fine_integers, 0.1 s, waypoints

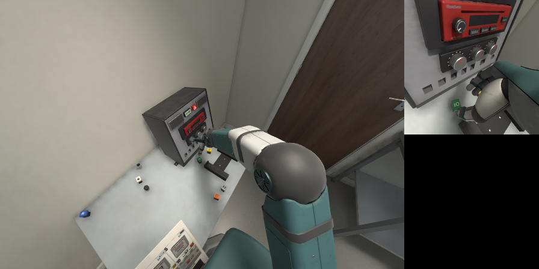R 329 538 149, -31 13 -94, 82 54 -20, 38, tips 15 21 125, 21 73 126, 4 74 126. Base. Head 42 48. Camera -2 226 789, 50 45 -74, 67 -74 0
32916,53808,14888,-13669,-24382,513,3799,1546,2066,12459,2109,7344,12561,376,7386,12571,0,0,0,7378,8371

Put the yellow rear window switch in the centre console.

42026,54621,9978,-13778,-24314,324,3809,1556,2041,12463,2107,7356,12563,377,7398,12575,-18,0,-6,7498,8378
